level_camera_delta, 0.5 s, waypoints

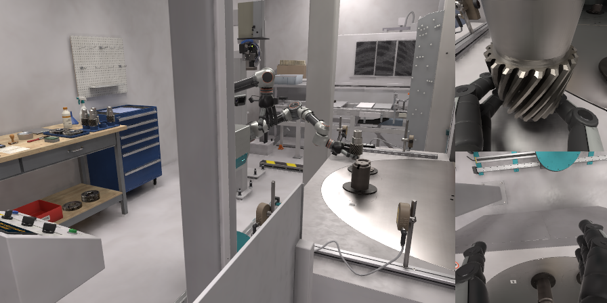R 183 326 1645, 0 100 0, 47 0 88, 126, tips 0 -75 145, 23 74 147, 0 74 147, -23 74 147. L 751 583 1938, 84 34 -43, -47 5 -88, 37, tips 0 27 148, 23 -39 147, 0 -28 150, -23 -99 132. Base. Camera 608, -1 27 96, 100 2 0

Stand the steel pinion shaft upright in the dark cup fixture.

R499500501 L500490502499500500484t500478493i500513498m500510499r500500500 B500500500
